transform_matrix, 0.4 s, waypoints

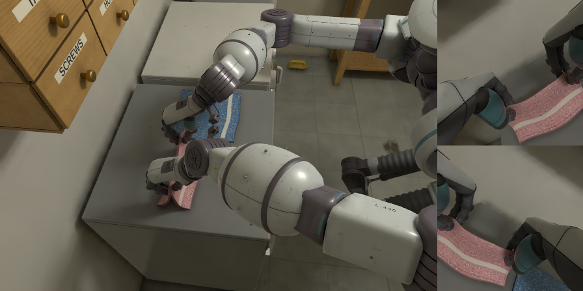R 844 140 94, 5 5 -100, 100 3 5, 3, tips 23 48 151, 30 72 154, 6 72 153. L 837 311 94, 6 -4 -100, -100 -3 -6, 3, tips 23 -49 151, 30 -72 153, 6 -72 153. Camera 614 688 845, 12 -57 -81, -99 -13 -5
right matrix: -0.032 0.998 0.050 0.844 0.998 0.030 0.050 0.140 0.048 0.051 -0.998 0.094; gripper: 0.003; thumb: 0.023 0.048 0.151; index: 0.030 0.072 0.154; middle: 0.006 0.072 0.153
left matrix: 0.032 -0.998 0.058 0.837 -0.999 -0.035 -0.042 0.311 0.043 -0.056 -0.997 0.094; gripper: 0.003; thumb: 0.023 -0.049 0.151; index: 0.030 -0.072 0.153; middle: 0.006 -0.072 0.153

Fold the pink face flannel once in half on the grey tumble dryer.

right matrix: -0.036 0.991 0.127 0.869 0.998 0.029 0.053 0.141 0.049 0.129 -0.991 0.131; gripper: 0.000; thumb: 0.023 0.056 0.149; index: 0.030 0.065 0.152; middle: 0.006 0.069 0.152
left matrix: 0.029 -0.990 0.135 0.863 -0.999 -0.034 -0.035 0.312 0.039 -0.134 -0.990 0.130; gripper: 0.000; thumb: 0.023 -0.054 0.149; index: 0.030 -0.066 0.151; middle: 0.006 -0.071 0.152
